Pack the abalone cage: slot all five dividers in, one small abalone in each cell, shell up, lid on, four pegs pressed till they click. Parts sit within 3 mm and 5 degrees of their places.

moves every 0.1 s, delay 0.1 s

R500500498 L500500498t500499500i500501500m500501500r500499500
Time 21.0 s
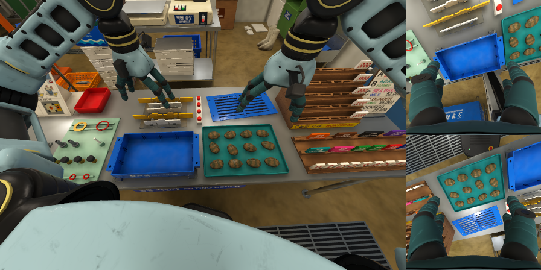C558 R542563312500600500404500526112t519434631i519566631m481566631r481434631e600541275 L461568329500600500597500474111t519566631i519434631m481434631r481566631e397547302

R505500494e505499496 Lt500488500i500512500m500512500r500488500
R512500488e513493488
R521500480e523490478 Lt500489500i500511500m500511500r500489500
R529500473e530486468 Lt500489500i500511500m500511500r500489500
R535500467e535484458 Lt500489500i500511500m500511500r500489500
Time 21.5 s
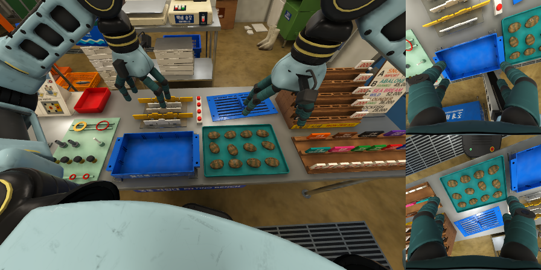C558 R548563307500600500404500526112t519434631i519566631m481566631r481434631e607538268 L461568329500600500597500474087t519551631i519448631m481448631r481552631e397547302

R540500463e536482449 Lt500489500i500511500m500511500r500489500
R544499459e535485442 Lt500489500i500511500m500511500r500489500
R547499457e532495440 L500500499t500489500i500511500m500511500r500489500
R548500455e528506440 Lt500489500i500511500m500511500r500489500
R549500455e525514438 Lt500488500i500512500m500512500r500488500
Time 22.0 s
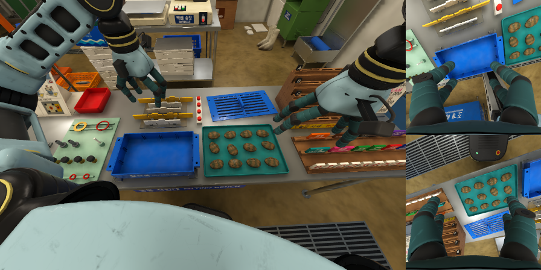C558 R563563293500600501404500526112t519434631i519566631m481566631r481434631e619534250 L461568329500600500597500474057t519535631i519462632m481462632r481538632e397547302

R548500455 Lt500488500i500512500m500512500r500488500
R547500457 Lt500487500i500512500m500512500r500488500
R544500459 Li500513499m500513499r500487499
R540500462 Lt500494499i500506499m500506499r500494499
R535500467 Lt500496500i500506500m500506500r500494500
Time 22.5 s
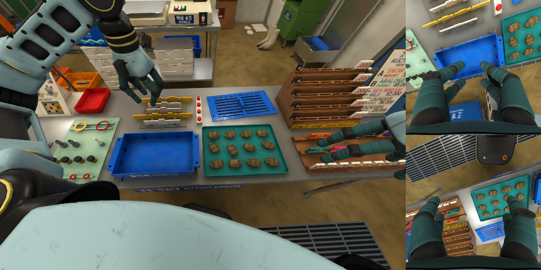C558 R582564276499600501404499526112t519434631i519566631m481566631r481434631e626540223 L461568329500600500597500474022t519518632i519479631m481479631r481521631e397547302

R526501475 Lt500498499i500502499m500502499r500498499
R515500485 Lt500489496i500516494m500516494r500484494
Lt500495498i500507498m500507498r500493498
R502500497 Lt500488495i500519492m500519492r500482492
Lt500506502i500495503m500495503r500505503
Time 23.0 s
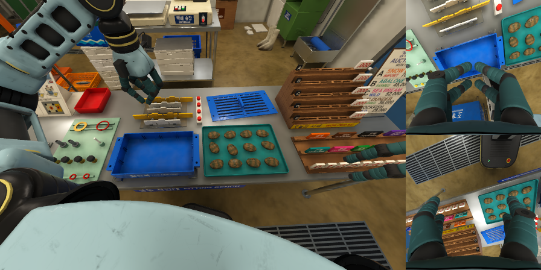C558 R591564268500600500404500526112t519434631i519566631m481566631r481434631e626545210 L461568329500600500597500474000t519508628i519492627m481492627r481508627e397547302

Lt500507503
hold
hold
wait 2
R499500498 L499500498
hold
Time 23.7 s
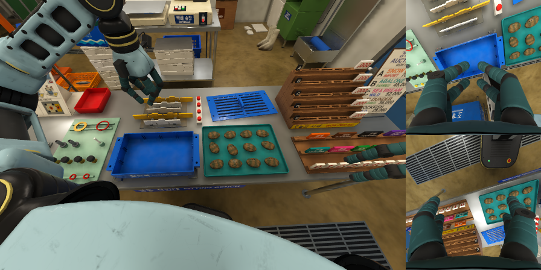C558 R591564268500600500404500526112t519434631i519566631m481566631r481434631e626545210 L461568329500600500597500474013t519515631i519485631m481485631r481515631e397547302

hold
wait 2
L501501499501500499500
L503502501502500498500
L507505505503501495500
L511507510505501492500
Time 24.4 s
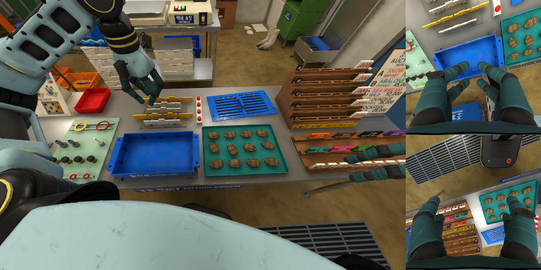C558 R591564268500600500404500526112t519434631i519566631m481566631r481434631e626545210 L462569330502600501596498474013t519515631i519485631m481485631r481515631e397547302

L516509515508502488500
L519510520511503485500e495503494
L523510525515504483500e493504493
L525508530518505481500e491505491
L527505534522506479500e489505489
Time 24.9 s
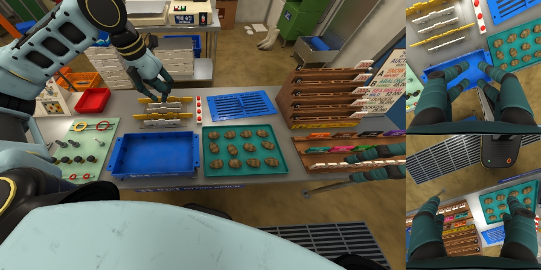C558 R591564268500600500404500526112t519434631i519566631m481566631r481434631e626545210 L471573339522596516593484468013t519515631i519485631m481485631r481515631e394549300

L528500537526508478500
L527495538530510477500
L526488537535512477500
L524481534539514477500
L522472529544516479500
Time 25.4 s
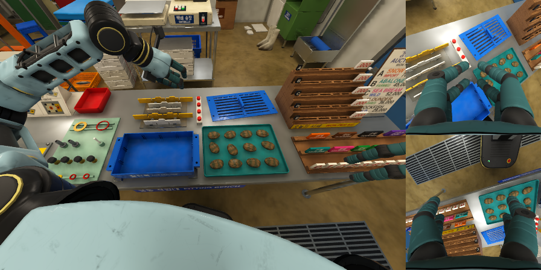C558 R591564268500600500404500526112t519434631i519566631m481566631r481434631e626545210 L483570355554572545580474446013t519515631i519485631m481485631r481515631e389551293

L518464521548517480500
L515456511552518482500
L511449498556520483500
L508443483561522486500
L506441467566524489500
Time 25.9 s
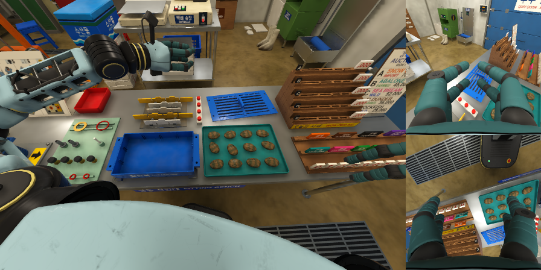C558 R591564268500600500404500526112t519434631i519566631m481566631r481434631e626545210 L490551360580514559558507419013t519515631i519485631m481485631r481515631e383552284

L507443447574527494500
L512456428581532501500
L518477417585534508500
L522502416584534515500e507503517
L521523422581534518500e511503525
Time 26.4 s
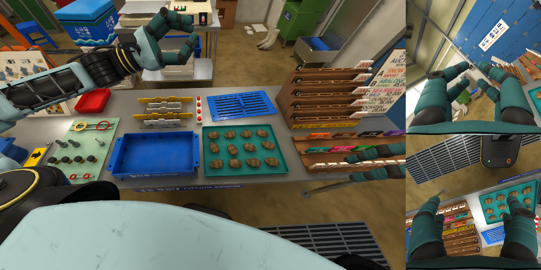C558 R591564268500600500404500526112t519434631i519566631m481566631r481434631e626545210 L496534333596475508526586456013t519515631i519485631m481485631r481515631e382551281

L516538431579535521500e514500529
L506550440577537523500
L494557453576540525500
L480561468573542527500
L467559486568542530500
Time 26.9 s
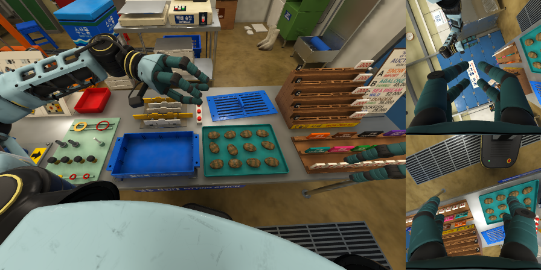C558 R591564268500600500404500526112t519434631i519566631m481566631r481434631e626545210 L497554308585527455502584554013t519515631i519485631m481485631r481515631e387550290

L457552504562540533500
L450541520556536535500e518493524
L448527531549531535500e517496522
L449514536541524534500e517496520
L452503536534519531500e514495516
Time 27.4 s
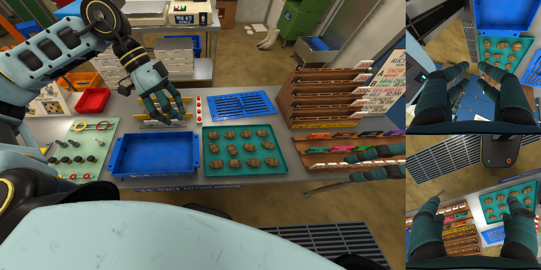C558 R591564268500600500404500526112t519434631i519566631m481566631r481434631e626545210 L477572316537588470516526595013t519515631i519485631m481485631r481515631e393548298

L458495533528514528500e514495515
L464491528523510524500e512494512
L472489522517506519500e510495510
L479490515513504514500e508498508
L487493509508502509500
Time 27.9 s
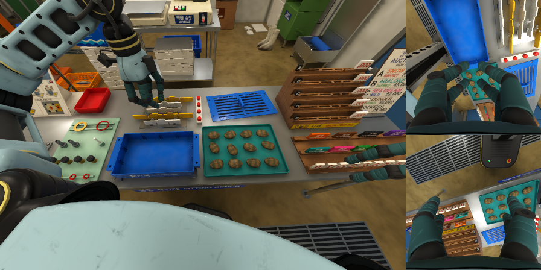C558 R591564268500600500404500526112t519434631i519566631m481566631r481434631e626545210 L463569328505600496526502597013t519515631i519485631m481485631r481515631e396546301

hold
hold
hold
hold
hold
B503495502
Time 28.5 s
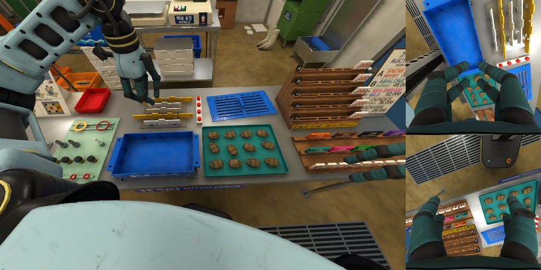C558 R591564268500600500404500526112t519434631i519566631m481566631r481434631e626545209 L461568329500600500526500596013t519515631i519485631m481485631r481515631e397546302

B508488506
L501500499500500501500 B514481510
B520473514
B525466517
L502500499 B529461520
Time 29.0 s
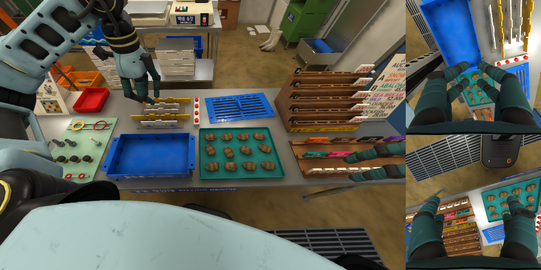C558 R591564268500600500404500526112t519434631i519566631m481566631r481434631e629545212 L461569329500600500526500596013t519515631i519485631m481485631r481515631e399546302

B533456523
B536451525
B538448526
B540446527
B541445528
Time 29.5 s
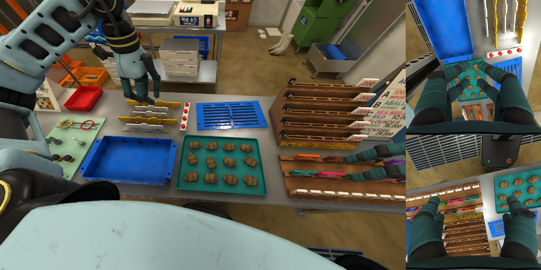C558 R591564268500600500404500526112t519434631i519566631m481566631r481434631e629545213 L461569329500600500526500596013t519515631i519485631m481485631r481515631e400546303

B541446528
B540447528
B538449527
B535452525
B532457522
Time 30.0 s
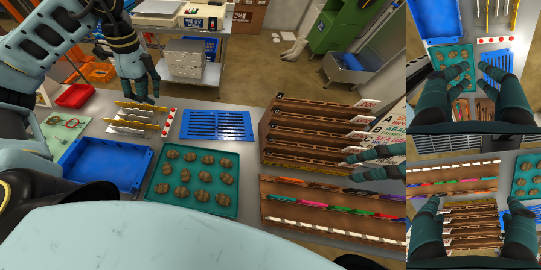C558 R590564268500600500404500526112t519434631i519566631m481566631r481434631e628545211 L461568329500600500526500596013t519515631i519485631m481485631r481515631e399546302

B528462519
B523468516
B518475513
B513482509
B507489505
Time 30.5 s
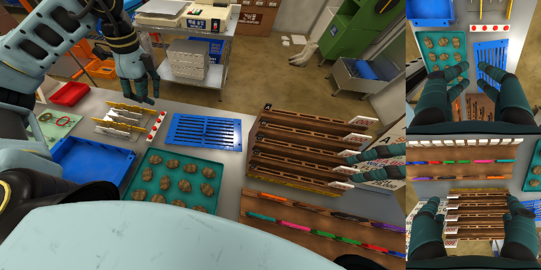C558 R590564268500600500404500526112t519434631i519566631m481566631r481434631e626545210 L461568329499600500526500596013t519515631i519485631m481485631r481515631e397546302

hold
hold
hold
hold
hold
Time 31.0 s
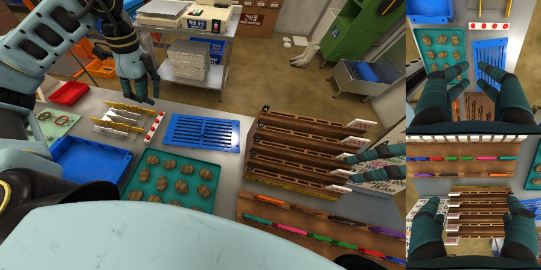C558 R591564268500600500404500526112t519434631i519566631m481566631r481434631e626545210 L461568329500600500526500596013t519515631i519485631m481485631r481515631e397546302

hold
hold
hold
hold
hold
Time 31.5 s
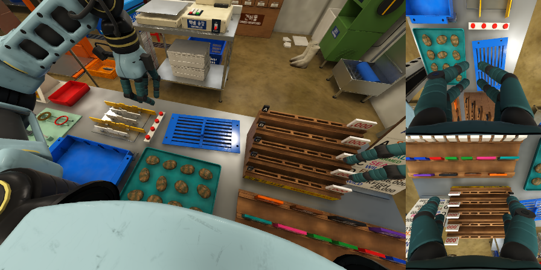C558 R591564268500600500404500526112t519434631i519566631m481566631r481434631e626545209 L461568329500600500526500596013t519515631i519485631m481485631r481515631e397546302

L493505501
L484511504e490498489
L472520509
L462526513
L453533516
L447537518
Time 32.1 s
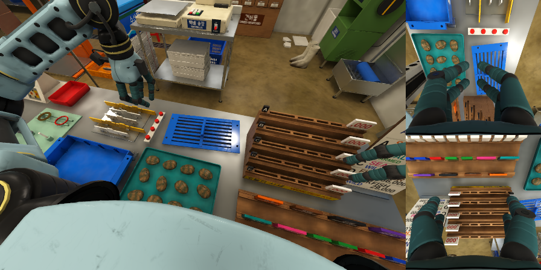C558 R591564268500600500404500526112t519434631i519566631m481566631r481434631e626545209 L454574332500600500526500596013t519515631i519485631m481485631r481515631e391547296

L444540519
L442541519
L442541520
L442542520
L442542520
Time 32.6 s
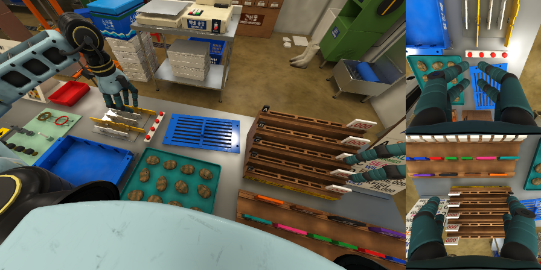C558 R591564268500600500404500526112t519434631i519566631m481566631r481434631e626545209 L429592342500600499526501596013t519515631i519485631m481485631r481515631e382549281

L442542520
L441541520
L442540519
L447537518
L453534516
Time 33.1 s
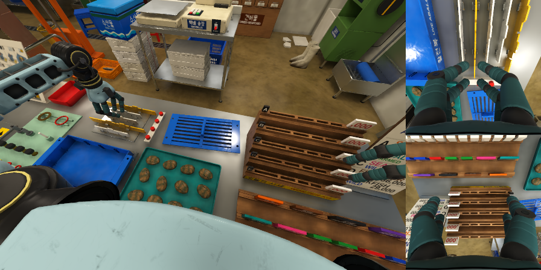C558 R591564268500600500404500526112t519434631i519566631m481566631r481434631e626545209 L406609351501600499526501596013t519515631i519485631m481485631r481515631e381550278

L465528512
L476522508
L488514504
hold
hold
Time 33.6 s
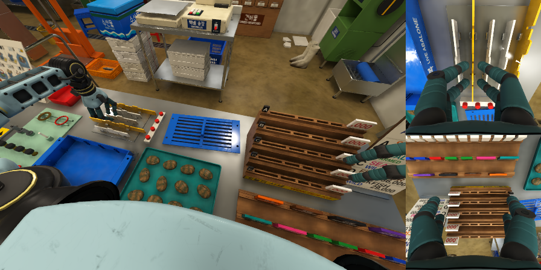C558 R591564268500600500404500526112t519434631i519566631m481566631r481434631e626545209 L394619355500600499526501596013t519515631i519485631m481485631r481515631e381552280

L500500499
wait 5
L501499499
hold
hold
hold
L500509498
L500519497
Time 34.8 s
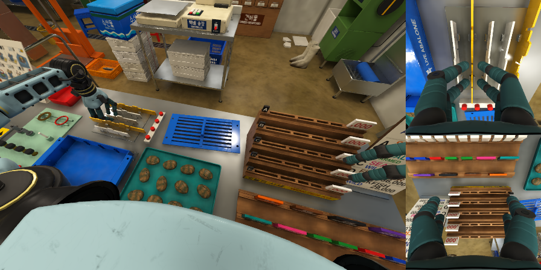C558 R591564268500600500404500526112t519434631i519566631m481566631r481434631e626545209 L394619355500600500526500596013t519515631i519485631m481485631r481515631e381552280

L500527496
L500530497
L500528497
L500524498
L500516498
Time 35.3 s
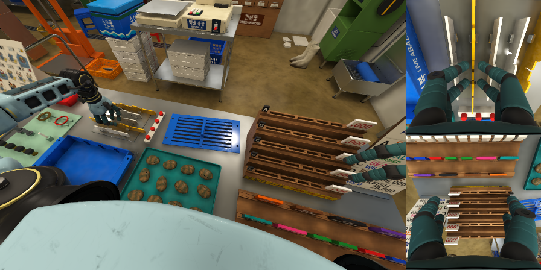C558 R591564268500600500404500526112t519434631i519566631m481566631r481434631e626545209 L394630355500600500526500596013t519515631i519485631m481485631r481515631e382554281

hold
hold
hold
hold
Lt500495500i500505500m500505500r500495500
hold
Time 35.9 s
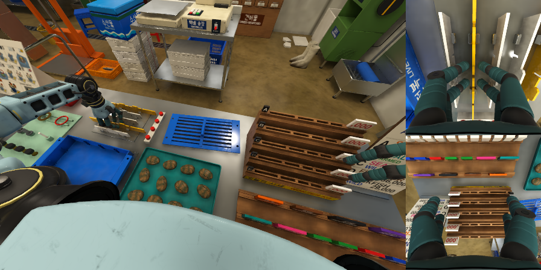C558 R591564268500600500404500526112t519434631i519566631m481566631r481434631e626545209 L394633354500600500526500596013t519515631i519485631m481485631r481515631e382554281

Lt500495500i500505500m500505500r500495500
Lt500495500i500505500m500505500r500495500
Lt500495500i500505500m500505500r500495500
Lt500499500i500505500m500503500r500495500
L500495499t500497498i500505498m500505498r500496498
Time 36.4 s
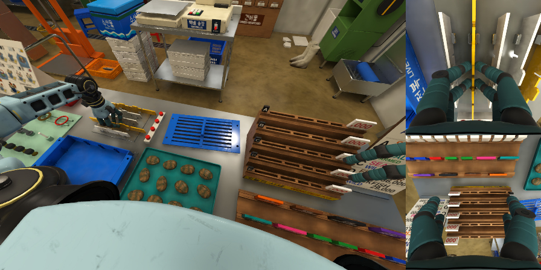C558 R591564268500600500404500526112t519434631i519566631m481566631r481434631e626545209 L394633354500600500526500596001t519508632i519491632m481491632r481509631e382554281

L500487499t500492496i500512494m500512494r500489494
L500474498t500487494i500518490m500519490r500482490
L499460496t500487494i500519490m500519490r500481490
L496458484i500518490r500482490
L491468464500500499500
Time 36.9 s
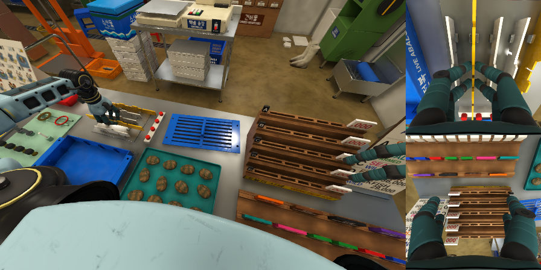C558 R591564268500600500404500526112t519434631i519566631m481566631r481434631e626545209 L394624354500600500526500596000t519507631i519493631m481492631r481507631e381551278

L486482446e486482454
L483493434499501498500e488482443
L482498429e493481440
L482501427498500497500
L482502427
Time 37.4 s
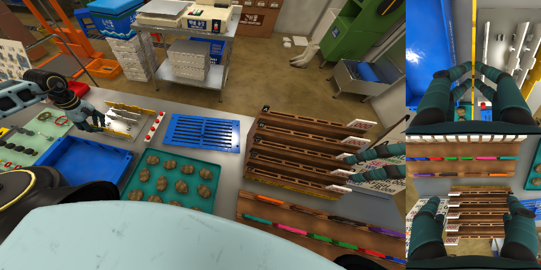C558 R591564268500600500404500526112t519434631i519566631m481566631r481434631e626545210 L388617332501600501527499596000t519507631i519493631m481492631r481507631e376542254

L482502427
L482502431499500498500e512484445
L484502436499500498500
L487502447
L490502459499500498500
